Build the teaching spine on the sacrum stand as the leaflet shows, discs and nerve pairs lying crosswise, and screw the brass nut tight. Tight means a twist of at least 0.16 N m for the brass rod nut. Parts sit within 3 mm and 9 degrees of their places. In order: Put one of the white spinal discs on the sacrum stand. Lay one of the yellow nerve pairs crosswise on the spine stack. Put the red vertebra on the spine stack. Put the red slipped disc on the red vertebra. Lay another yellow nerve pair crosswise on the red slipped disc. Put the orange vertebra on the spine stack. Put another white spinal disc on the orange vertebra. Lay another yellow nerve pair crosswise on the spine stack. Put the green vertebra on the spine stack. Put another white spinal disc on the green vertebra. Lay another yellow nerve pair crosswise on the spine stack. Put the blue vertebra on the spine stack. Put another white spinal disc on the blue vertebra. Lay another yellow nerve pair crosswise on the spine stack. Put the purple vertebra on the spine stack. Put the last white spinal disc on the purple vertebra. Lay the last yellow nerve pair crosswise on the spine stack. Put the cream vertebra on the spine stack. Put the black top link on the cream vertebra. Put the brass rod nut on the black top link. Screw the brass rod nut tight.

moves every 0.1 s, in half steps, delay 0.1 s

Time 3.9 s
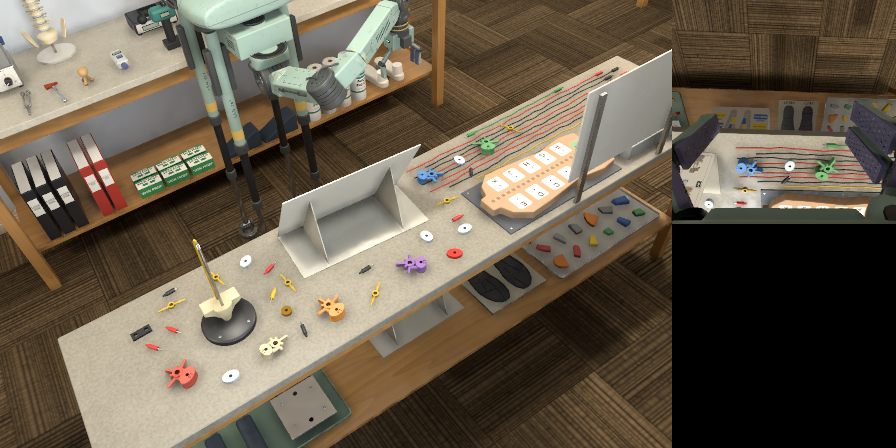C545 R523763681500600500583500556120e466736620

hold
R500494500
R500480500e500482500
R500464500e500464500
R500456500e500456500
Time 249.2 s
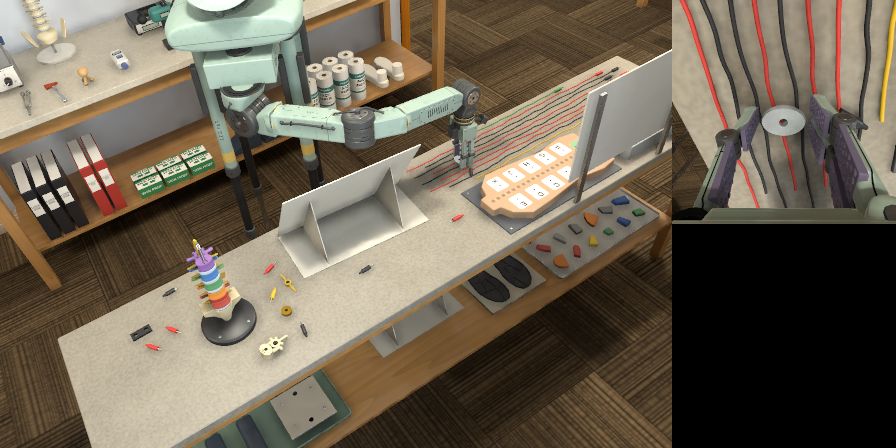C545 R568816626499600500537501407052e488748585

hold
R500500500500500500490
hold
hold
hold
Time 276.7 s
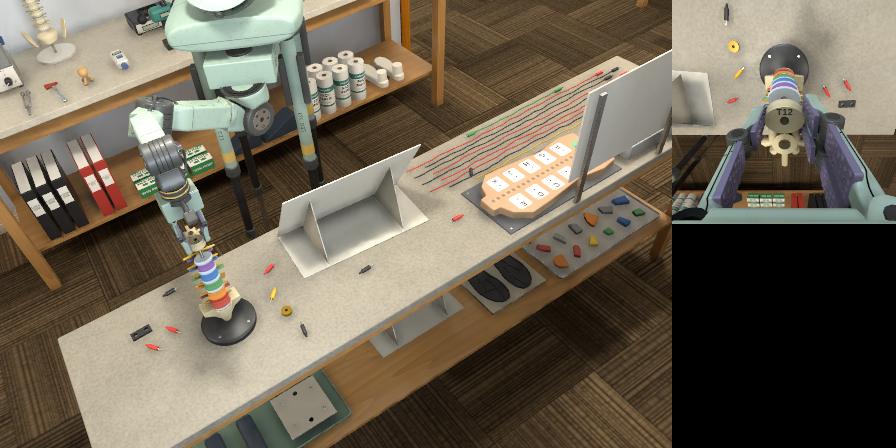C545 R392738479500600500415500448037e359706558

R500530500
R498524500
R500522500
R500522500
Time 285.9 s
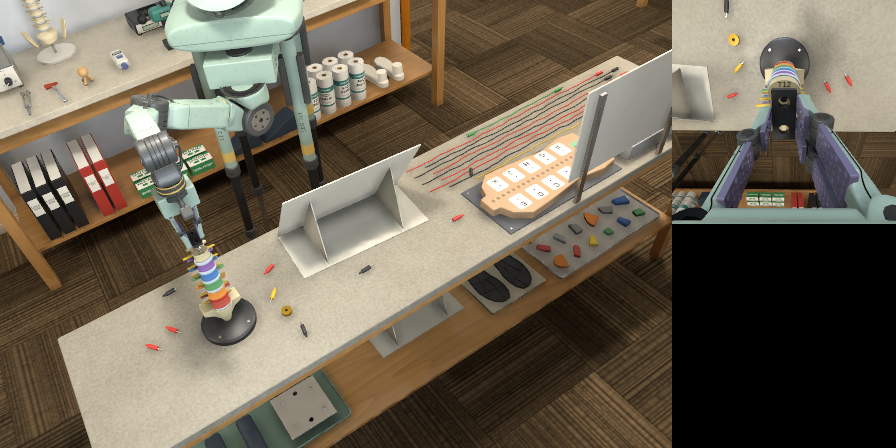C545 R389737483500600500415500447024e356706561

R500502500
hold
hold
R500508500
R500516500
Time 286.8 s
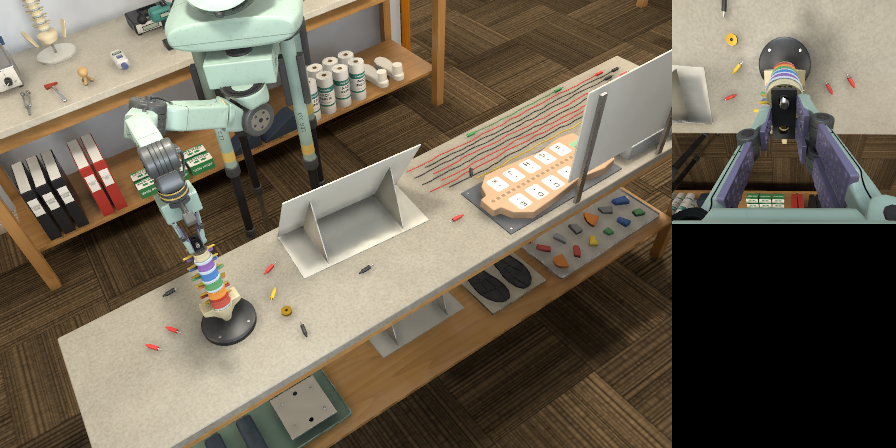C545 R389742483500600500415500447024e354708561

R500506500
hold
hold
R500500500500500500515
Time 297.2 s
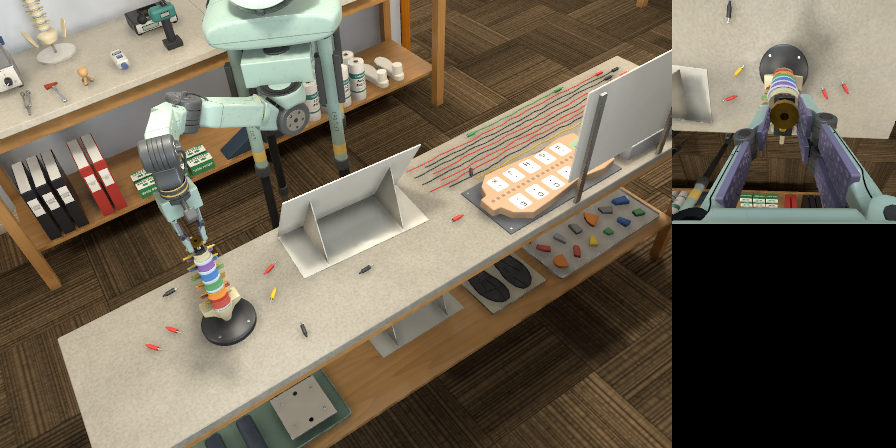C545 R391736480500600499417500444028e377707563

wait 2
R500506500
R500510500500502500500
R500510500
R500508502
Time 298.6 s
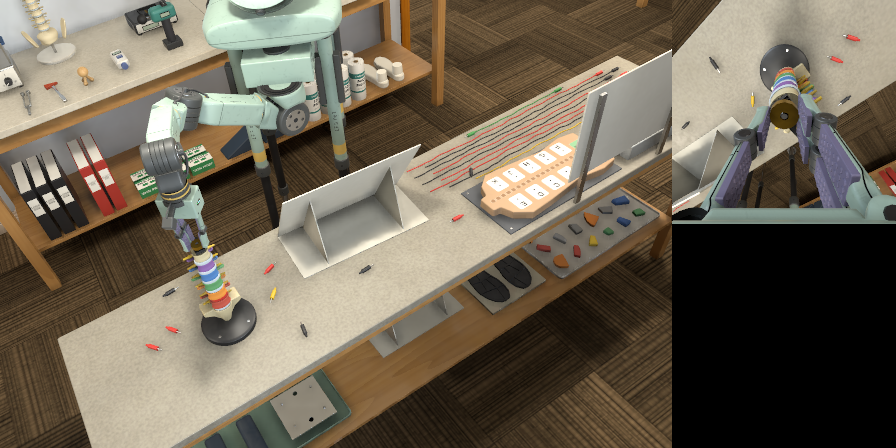C545 R392738480500600500404500529028e377706564

R500502498500606500500e502498500
R498502498500606500500e498504498
R498502498502606500500
R498502498502606500500e504496499
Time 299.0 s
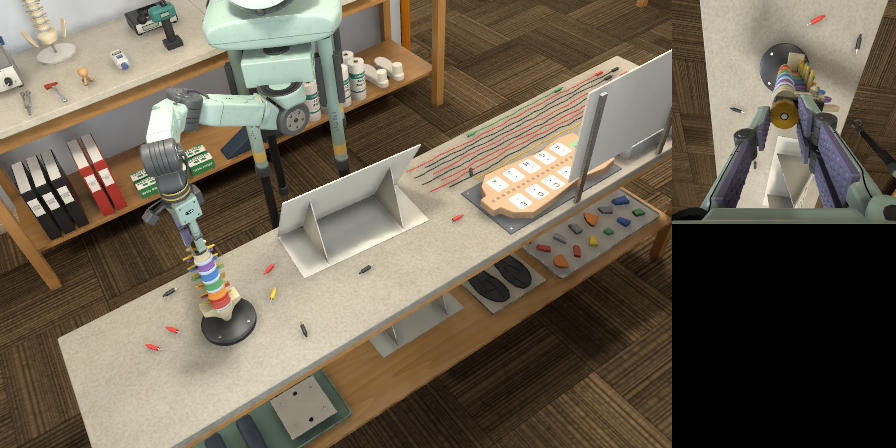C545 R392738479501600500454500589028e377705564

R498502498500604502500e498504498
R498502498500606502500
R496502501500606500500e500498502
R496502501500606500500e498506498
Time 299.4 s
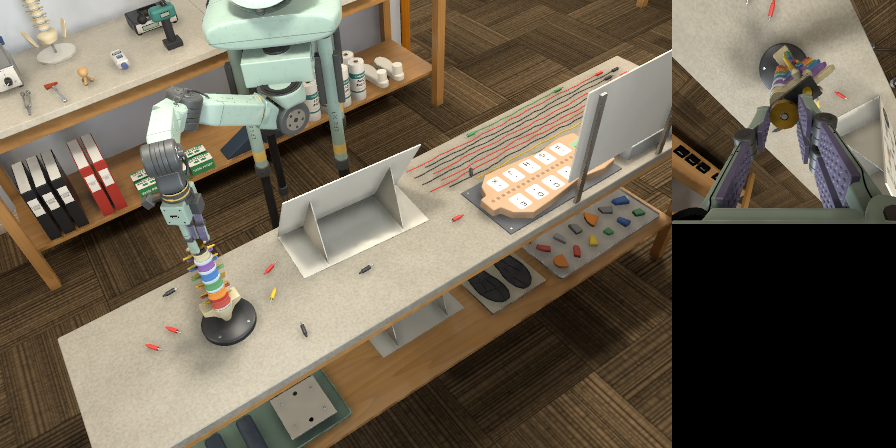C545 R392739479500600500529500596028e378705564

R496502501502606500500
R496502501502598500500
R496502501500562500500
hold
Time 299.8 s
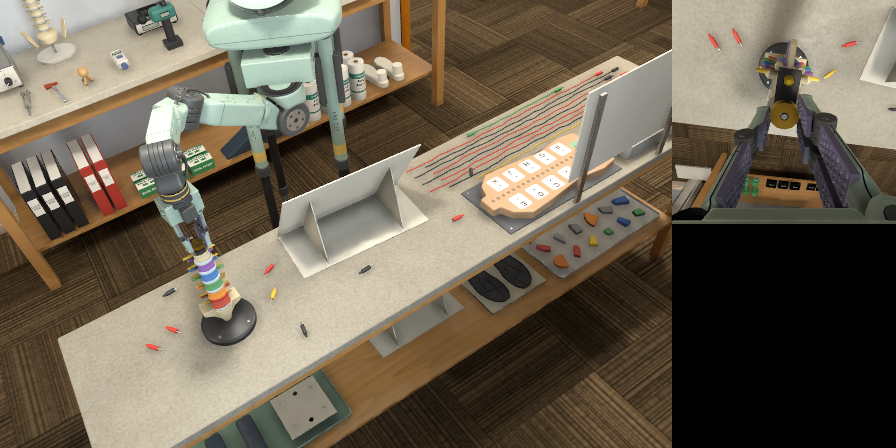C545 R392739479501600500582500558028e378704564

hold
hold
R500500500500500500500
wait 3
R498500500500500500514
R500500500500500500510
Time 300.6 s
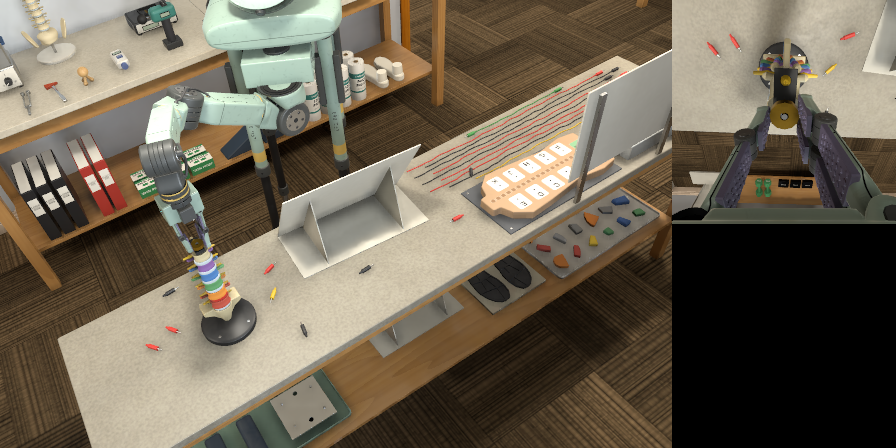C545 R392739479501600500582500557028e378704565

hold
R500500500
R500500500500482502500
R498500500500436502500
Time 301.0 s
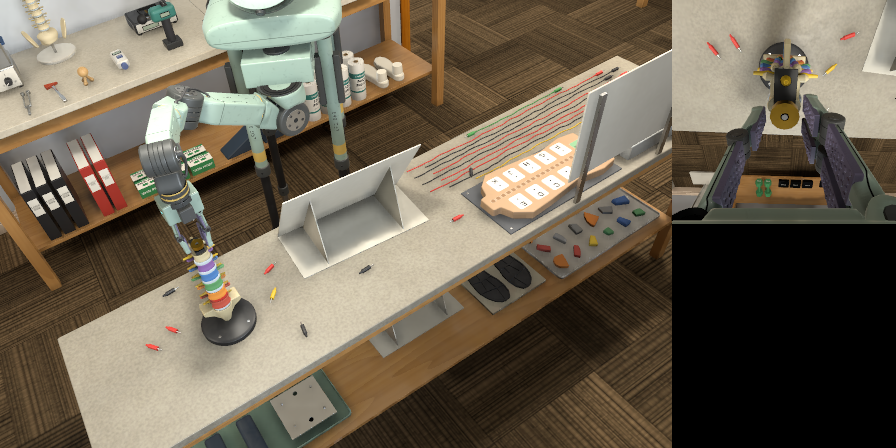C545 R391739479500600500582500558038e378704564

R500502500500398500500
R498502500500384500500
R500500502500384500500
R502500502500382500500
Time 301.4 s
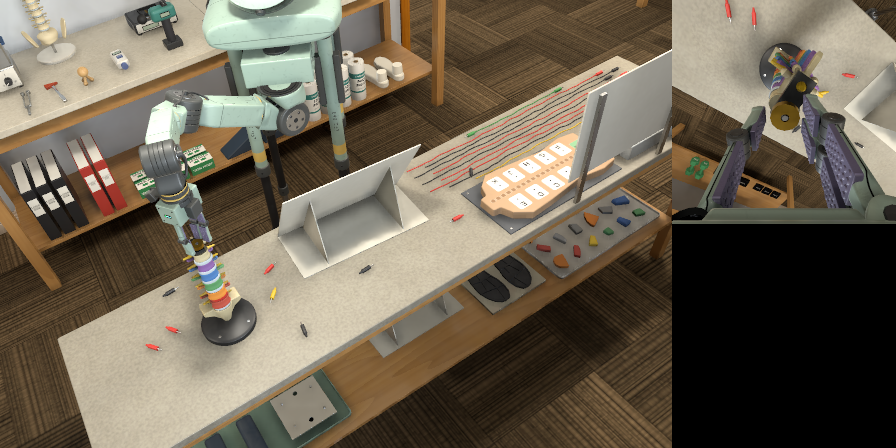C545 R391739479500600500521500598038e376708563

R500502500500382500500
R500500500500382500500
R500500500498384500500
R500500502498384500500
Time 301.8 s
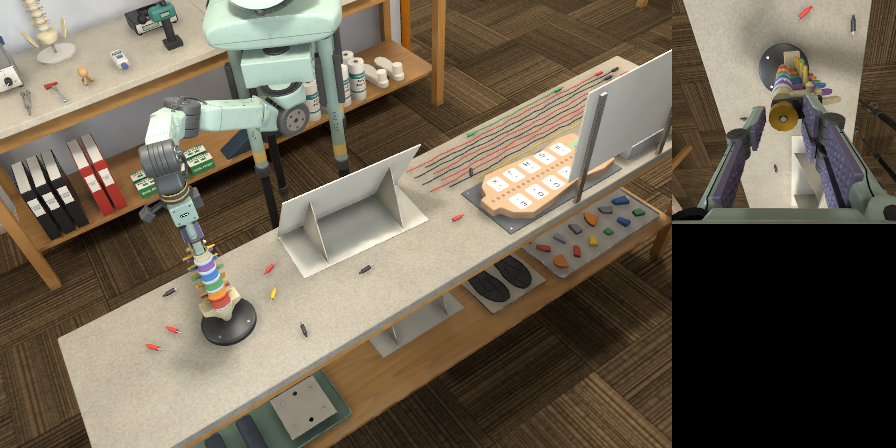C545 R391739479500600500437500578038e375711562

R500500502500384500500
R500500500500382502500
R500502500500380500500
R500500500500382500500
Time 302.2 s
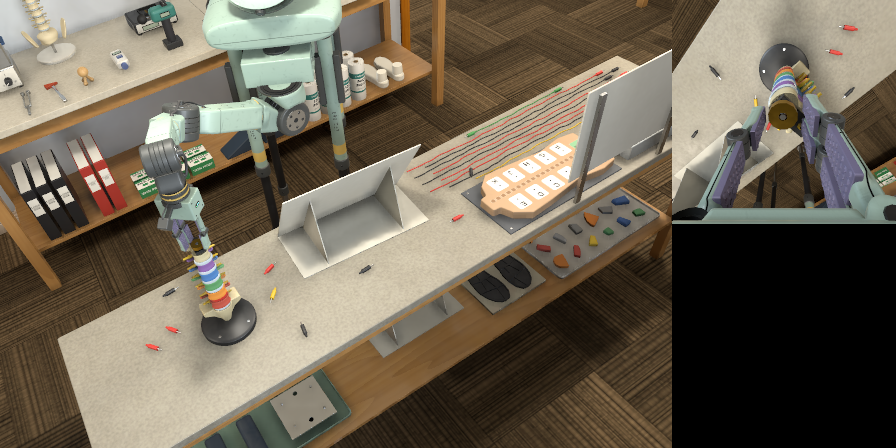C545 R391739480500600500400500502038e374714561

R500500500500382500500
R500500500500382500500
R498500500500384500500
R498500500498382500500
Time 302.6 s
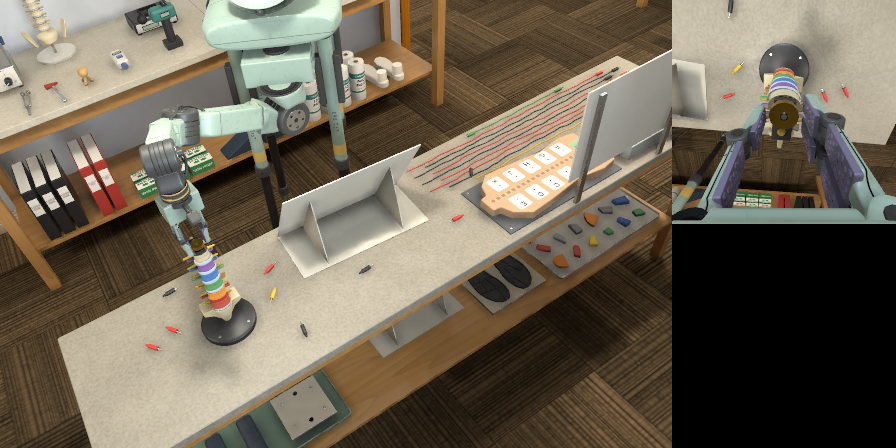C545 R391739480500600500436500423038e374716559

R500500500498382500500
R500500500500382500500
R500500498500384500500
R500500498500382500500e502498500
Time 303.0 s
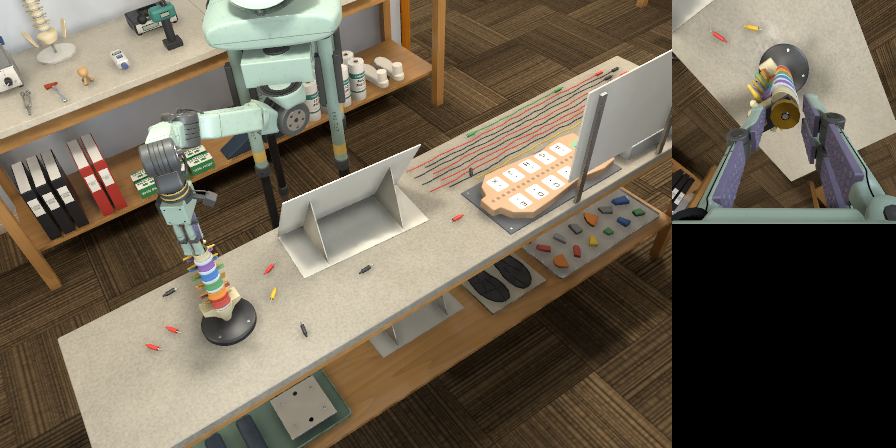C545 R391739480500600500518500402038e374718559

R500500500500382502500
R500500500500380502500e502496502
R500500500500384500500
R500500498500384500500
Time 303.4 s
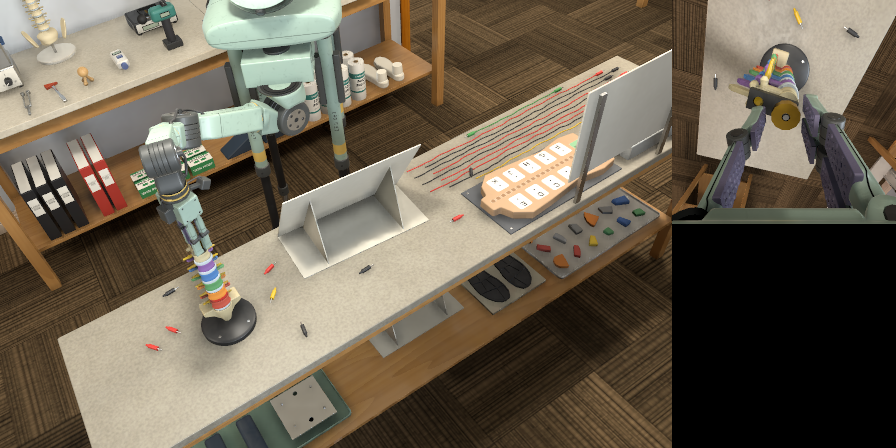C545 R391739479500600500588500453038e374718559

R500500498500402500483e501498504
R500500500500444500500
hold
R498500500
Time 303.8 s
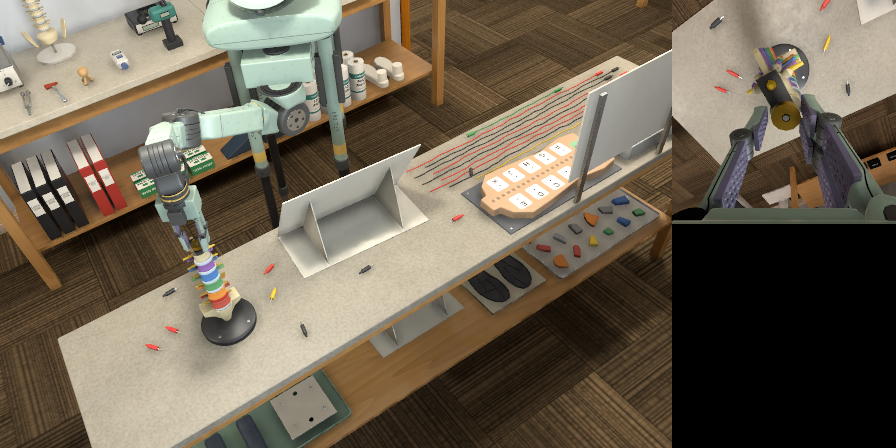C545 R392739479500600500600500508029e375717559

hold
hold
hold
R498500498500502500490
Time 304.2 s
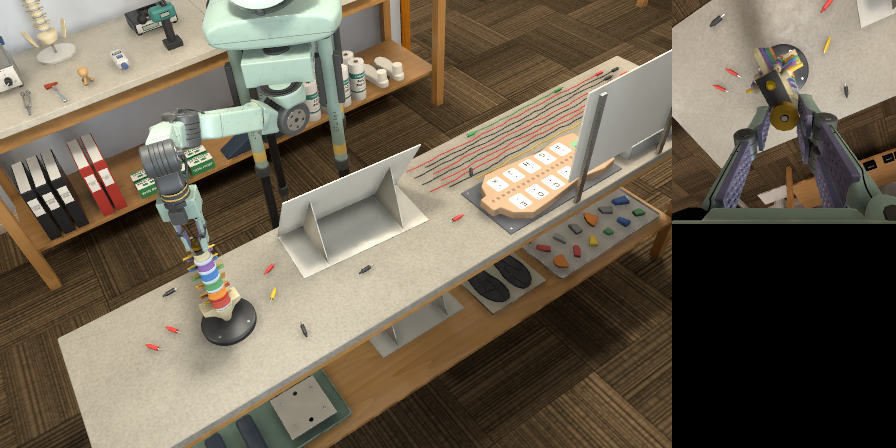C545 R391739479500600500600500508028e374717559

hold
hold
hold
hold
R498500498498546500500
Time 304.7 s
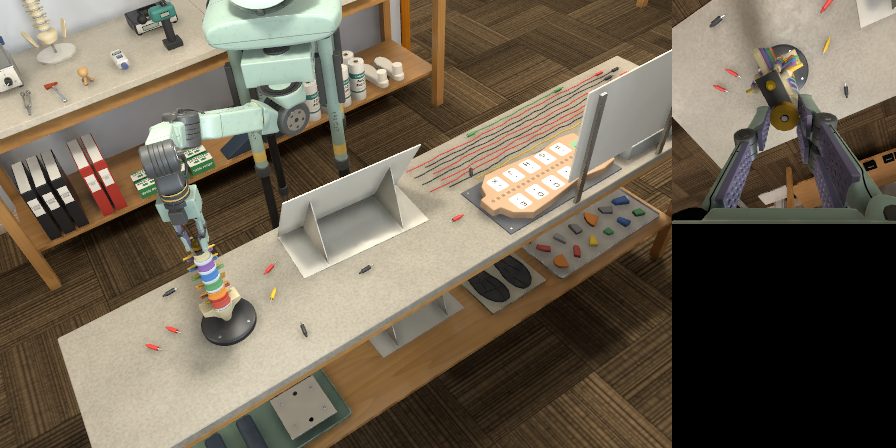C545 R391739479500600501600500508028e375717559

R498500500500592500500
R496500501500610500500
R496500501500612500500
R496500501500612500500
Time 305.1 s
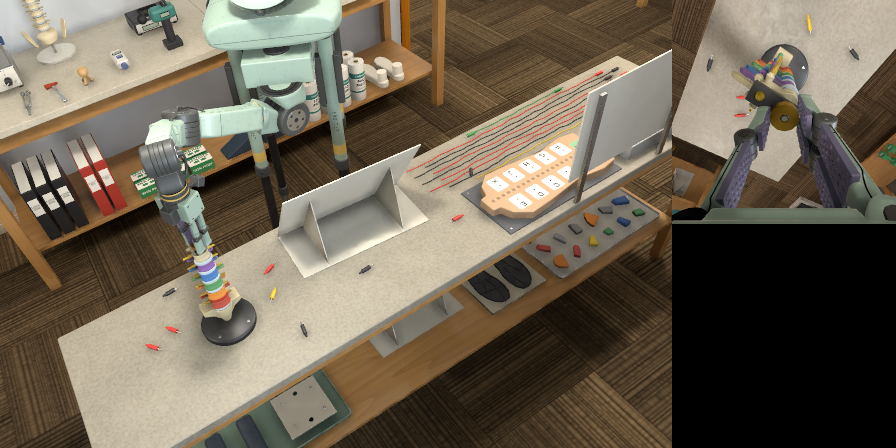C545 R392739479501600500579500439028e374716560

R496500501500612500500
R496500501500612502500
R496500501500614502500
R496500501500612500500
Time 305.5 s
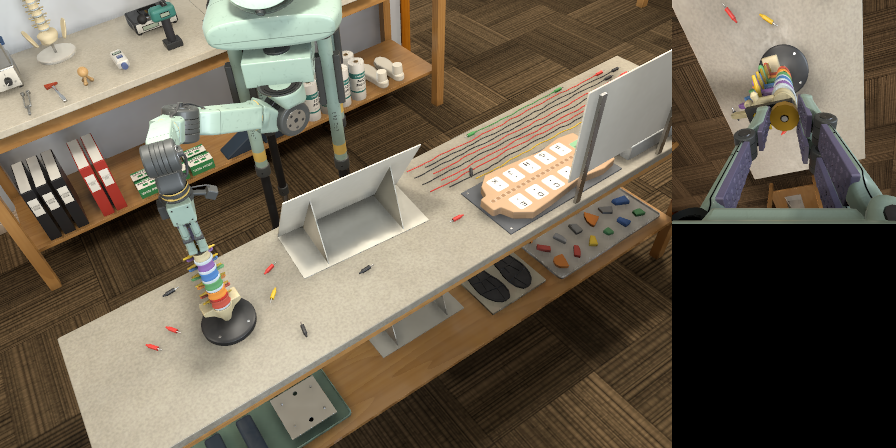C545 R392739479500600500509500400027e374713561

R496500501502612500500
R496500501502614500500
R496500503500612502500
R496500503502612502500
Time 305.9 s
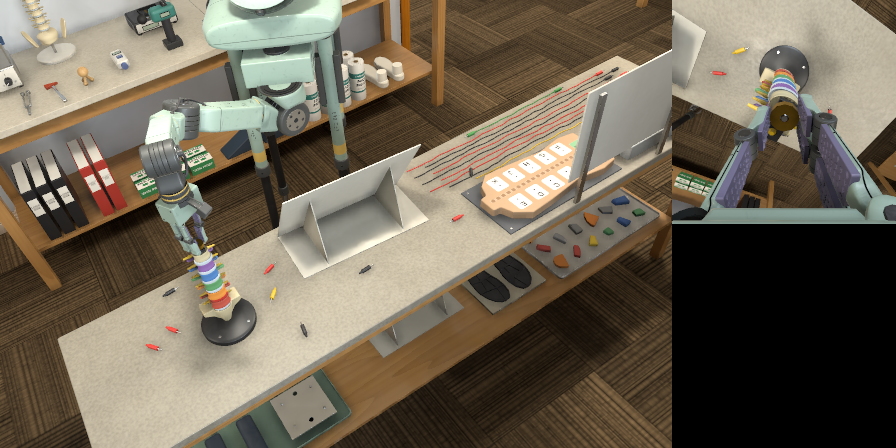C545 R392739479500600499433500425027e375711562

R496500503502612500500
R496500503502612500500
R496500503502614502500
R498500502502612502500
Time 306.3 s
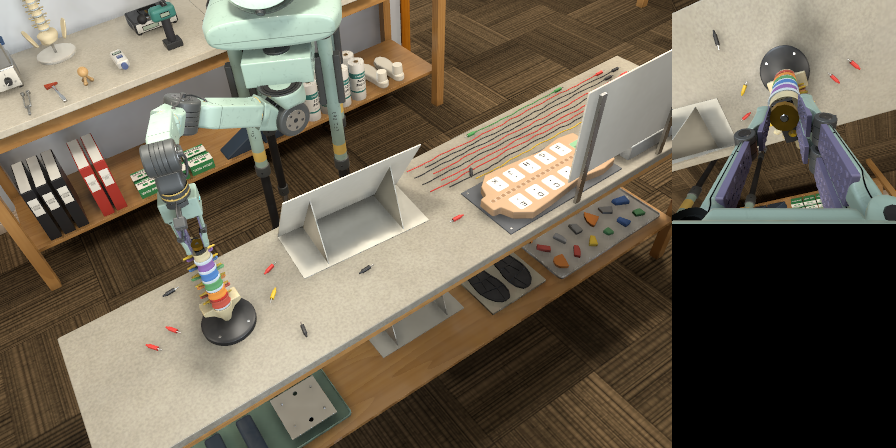C545 R392739479500600499400500498027e376707564

R498500502502612500500
R498500502502610500500e502496502
R498500502502610500500
R498500502502612500500e502498500
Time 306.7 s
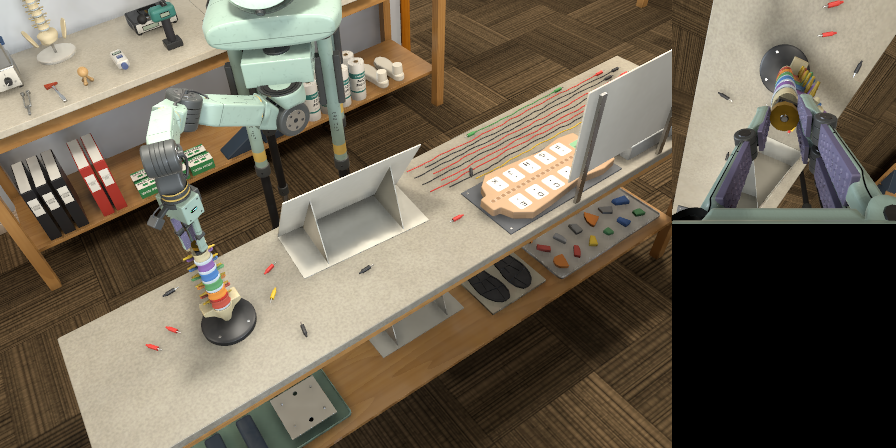C545 R392739479500600500430500572027e377705564

R498500502502612500500e499506496
R498500502502614500500
R500500500500612500500e502496502
R500500500500612500500e498504498
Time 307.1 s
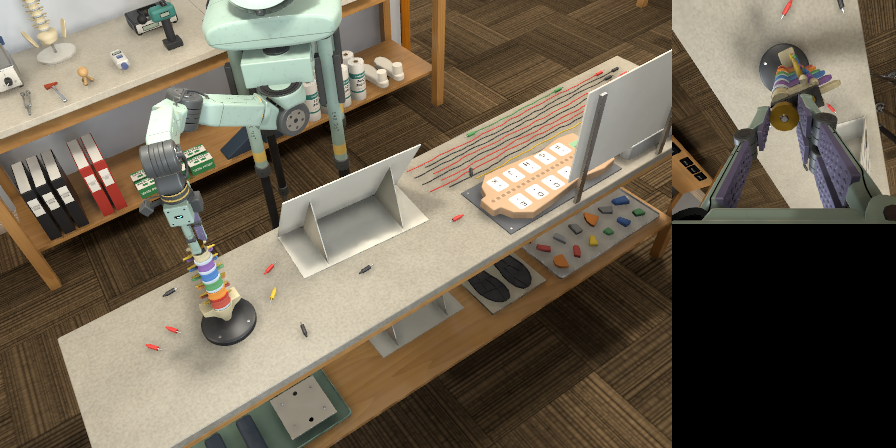C545 R391739479500600500507500600027e377705564

R500500500502610500500
R498500500502608500500
R498500500500604500500
R500500500500562500500
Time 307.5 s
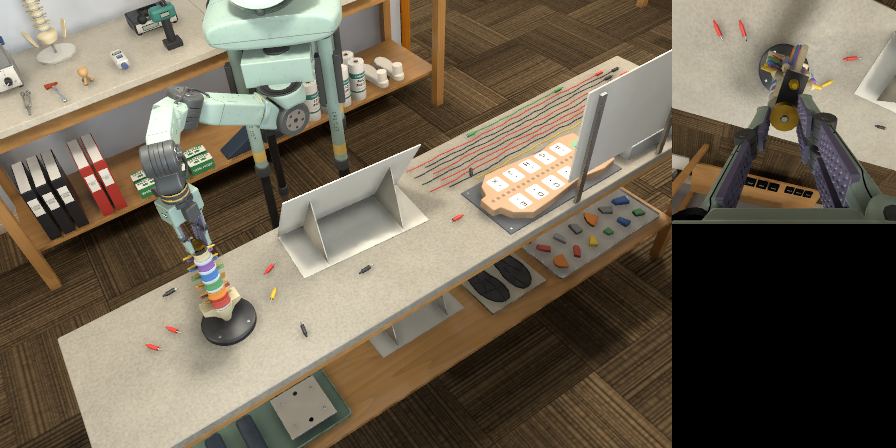C545 R391739479500600500577500564027e378704565

R500500498500522500500
hold
hold
R500500498500500500514
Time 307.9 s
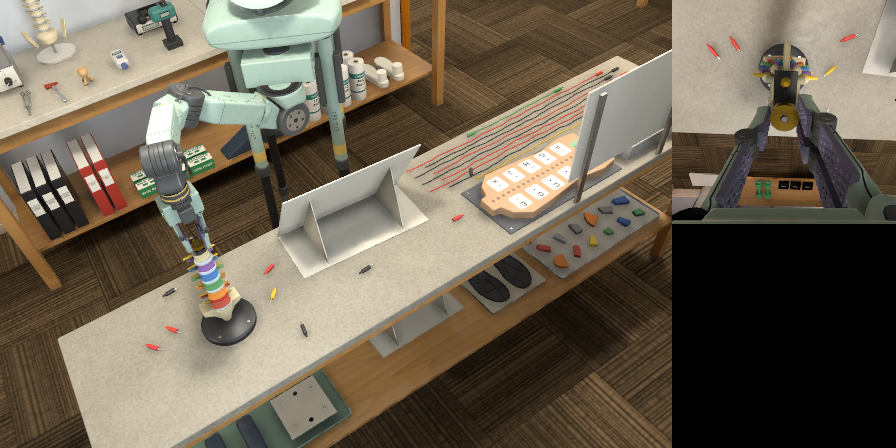C545 R391739479500600500583500556027e378703565

R500500498500500500510
hold
hold
R500500500500490500500
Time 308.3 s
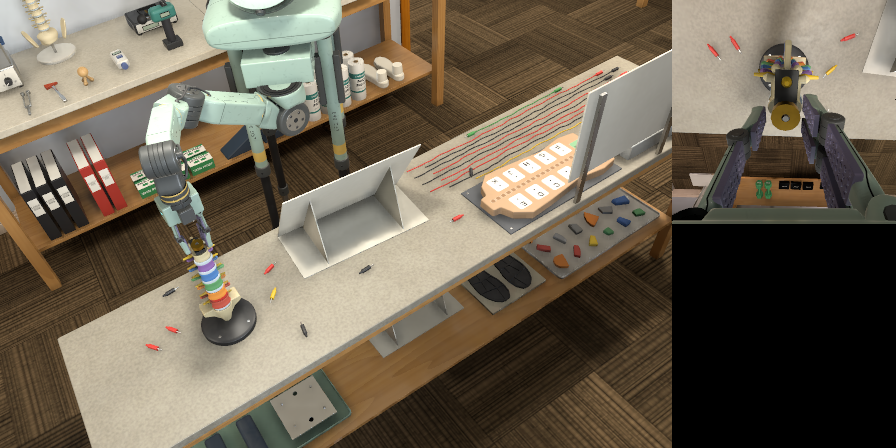C545 R391739479500600500583500556038e379703565

R500500500500450500500
R500500500500408500500
R500500502500386500500
R502500500498384500500
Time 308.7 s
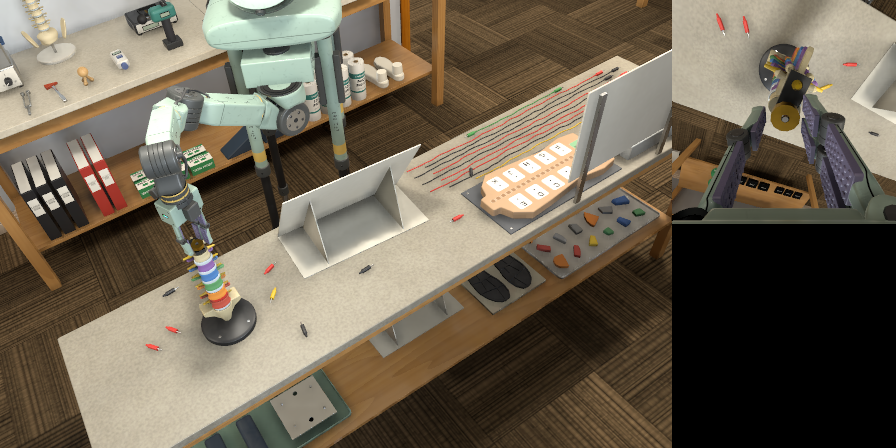C545 R391739479500600500539500592038e377706564

R500500500498380500500
R500500502500380500500
R500500502500380500500
R500500500500384500500
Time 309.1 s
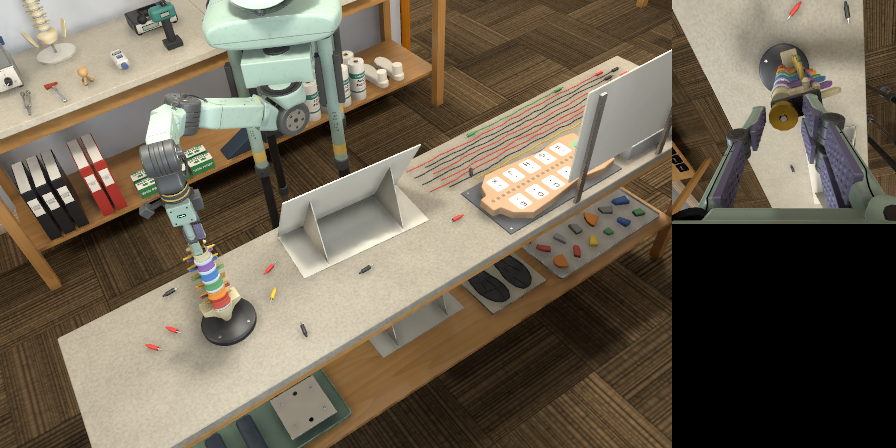C545 R392739479500600500452500588038e376709563

R500500500500384500500
R500502500500382500500
R500500500498382500500
R500500502498382500500
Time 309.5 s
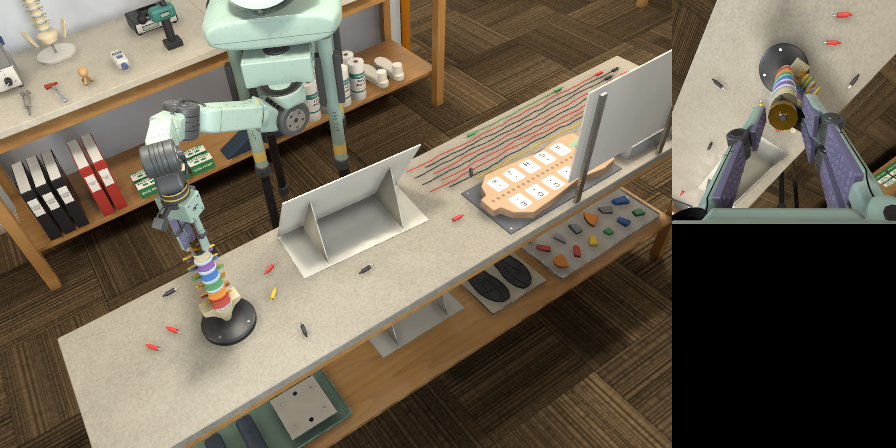C545 R391739479500600500402500519038e375712561

R500500502500382500500
R498500500500382502500
R500500500500380500500
R500502500500380500500
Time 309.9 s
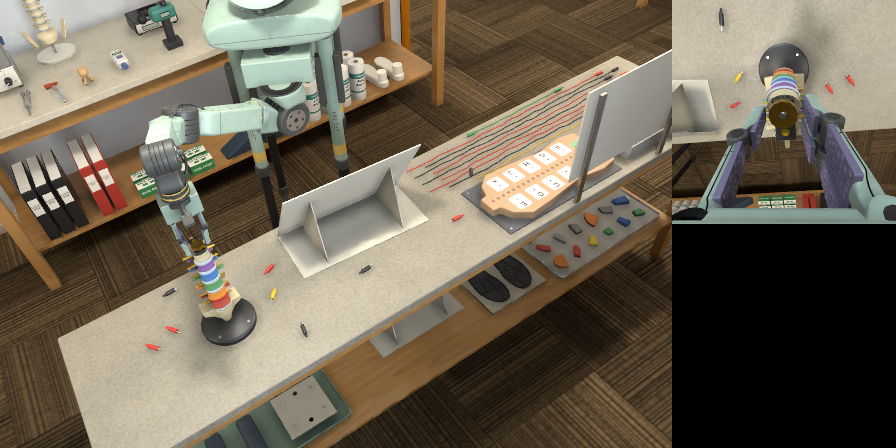C545 R391739480500600500423500436038e374715560

R500500500500382500500
R500500500500382500500
R500500498498382500500
R498500498500382500500
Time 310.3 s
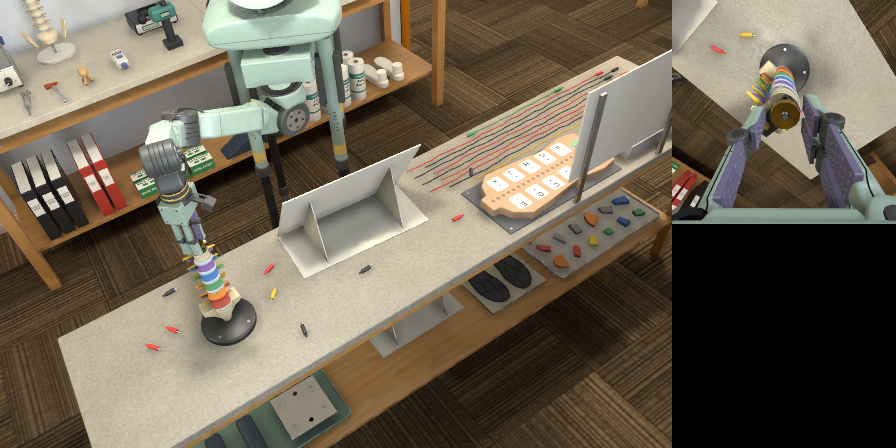C545 R391739480500600500500500400038e374717559

R498500500500380500500
R500500500500380500500e500500502
R500500500498382500500
R500500498498382500500
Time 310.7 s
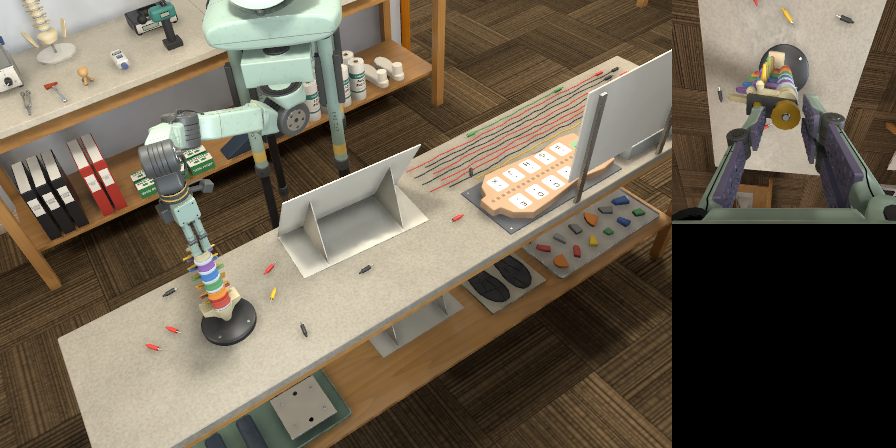C545 R391739479501600500579499438038e374718559

R500500498500384502500e502498502
R502500500500390502483
R500500500500430500500
R500500500500476500500
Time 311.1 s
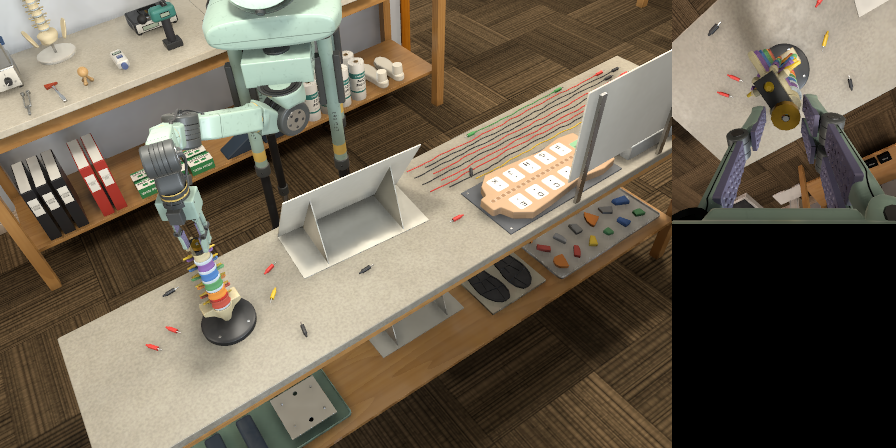C545 R391739479500600500600500506034e374718558

hold
hold
hold
hold
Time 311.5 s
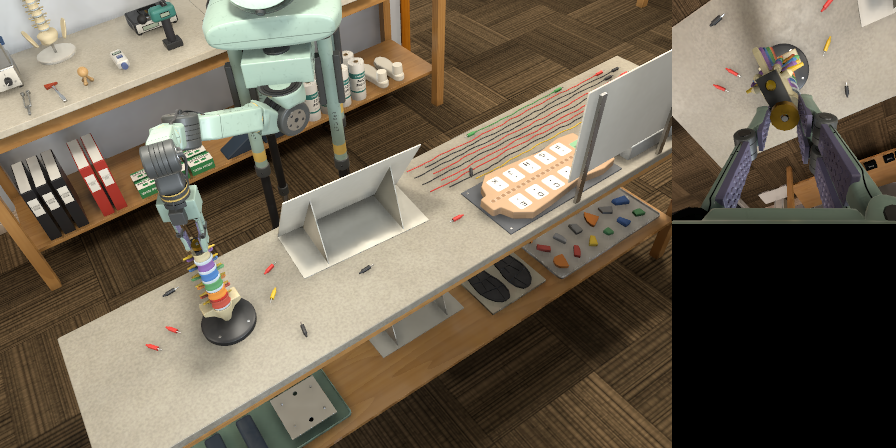C545 R391739479500600500600500508028e374718558

R498500500500500500490
hold
hold
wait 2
R498500500500546500500
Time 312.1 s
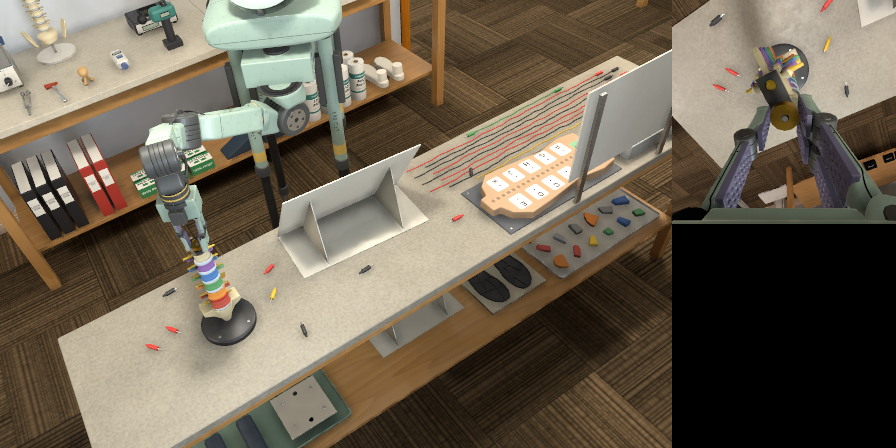C545 R391739479500600500600500508028e374718558

R498500500500592500500
R498500500500608500500
R498500500500610500500
R498500500500612500500
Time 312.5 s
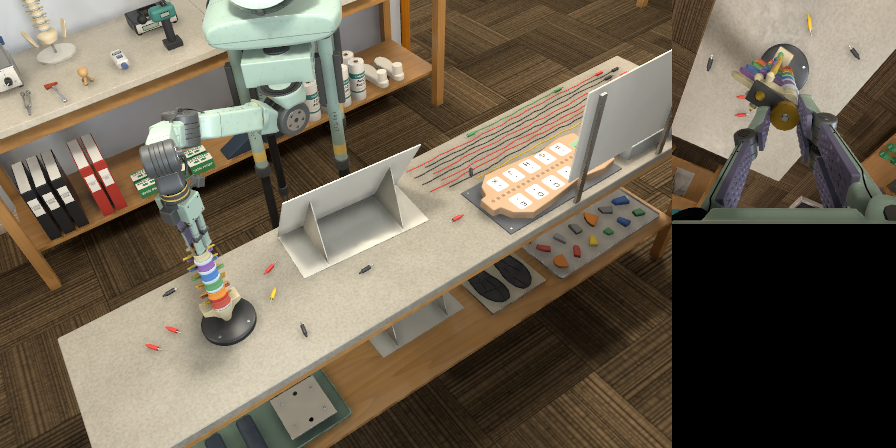C545 R391739479500600500579500439028e374717559

R498500500500610500500
R498500500500610500500
R498500500500614500500
R498500500500610500500
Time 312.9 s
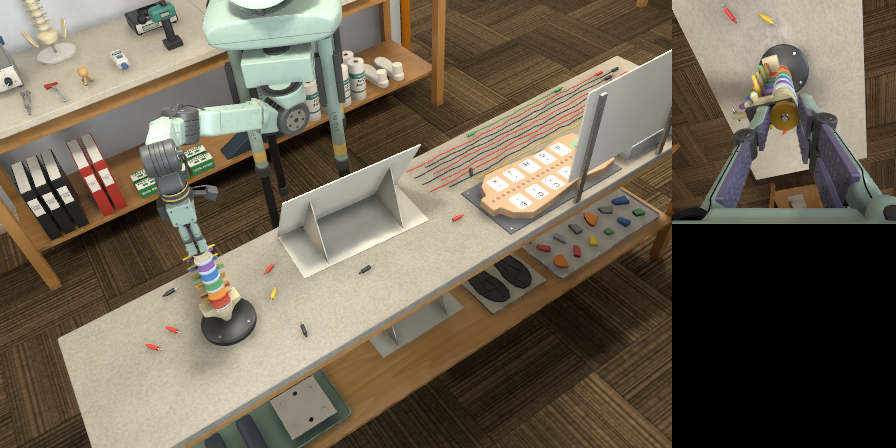C545 R392739480500600500509500400028e374714561

R498500500500612500500
R498500500502610500500e506480509
R498500500502612500500
R498500500500612502500
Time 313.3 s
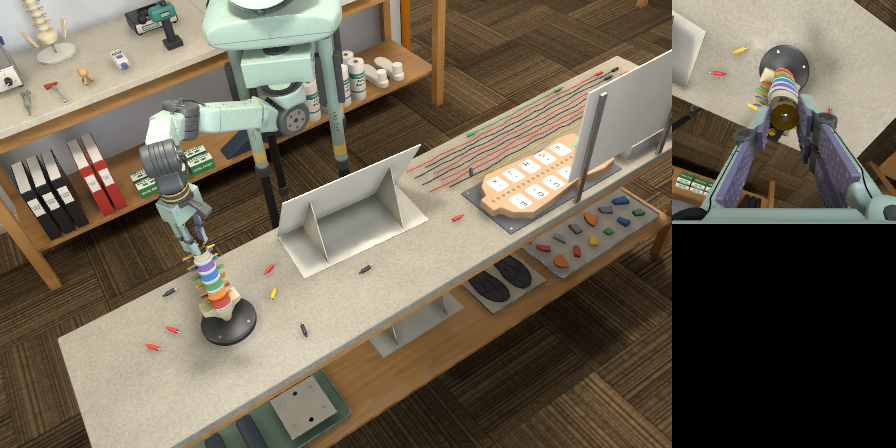C545 R392739479501600500434500425028e375711562

R498500500500612502500
R498500500502610500500
R498500500502612500500
R498500500502614500500
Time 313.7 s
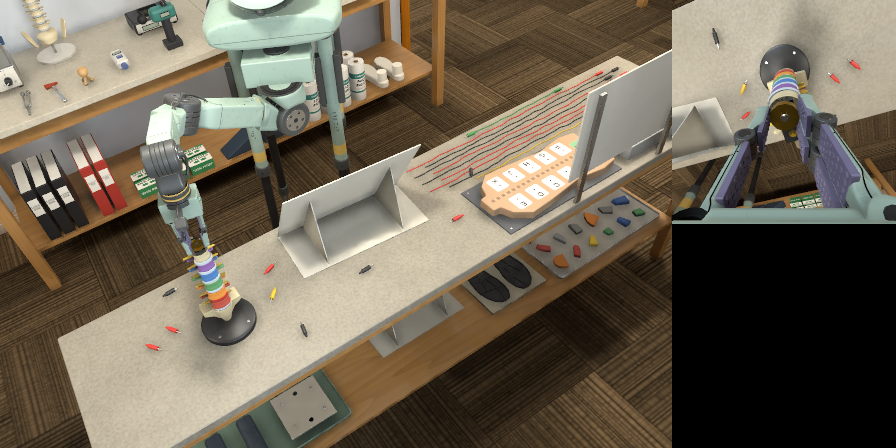C545 R392739479500600500400500499028e376708564

R498500500500610500500
R498500500500610502500e502496502
R498500500502612500500
R498500500502610500500
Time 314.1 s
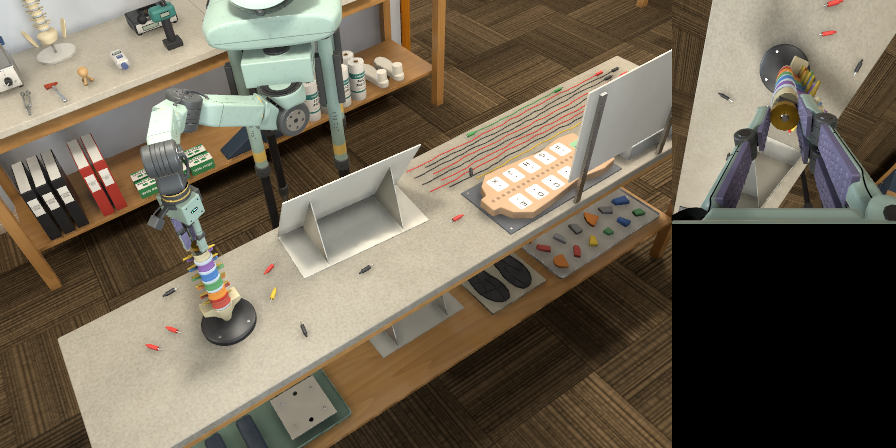C545 R392739479500600500431500573028e377706564

R498500500500610502500e500502498
R498500500500610502500
R498500500502608500500
R498500500502608500500e500504498
